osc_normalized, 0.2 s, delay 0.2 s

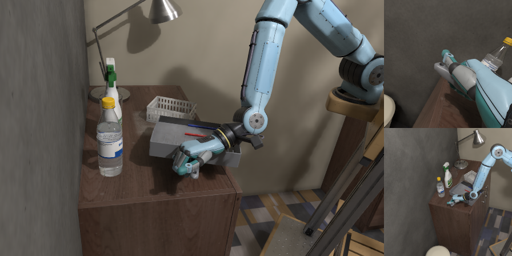R 523 588 45, 11 45 -89, 63 66 41, 0, tips 64 96 78, 22 46 81, 5 42 75, -11 38 69, -28 45 66. Camera 223 1135 532, 42 -78 -47, -86 -51 9

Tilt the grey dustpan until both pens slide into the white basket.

[0.022, 0.005, 0.026, -0.013, 0.018, 0.065, 1.00, 0.000, 0.000, 0.000, 0.000, 0.000, 0.000, 0.000, 0.000, 0.000, 0.000, 0.000, 0.000, 0.000, 0.000, -0.006]
